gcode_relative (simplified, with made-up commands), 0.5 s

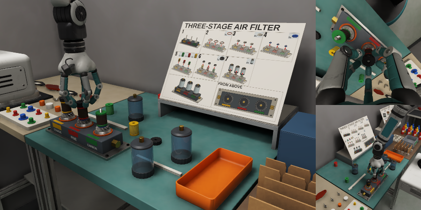R 382 77 128, 0 0 -100, 23 97 0, 41, tips 0 -29 146, 27 -9 146, 17 23 146, -17 23 147, -27 -9 146. Base. Camera -79 -615 391, 72 61 -33, 64 -77 -3

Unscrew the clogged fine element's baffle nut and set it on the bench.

G91 G1 X0.0 Y-0.2 Z0.6 A0.3 B0.0 C-55.8 S41.1
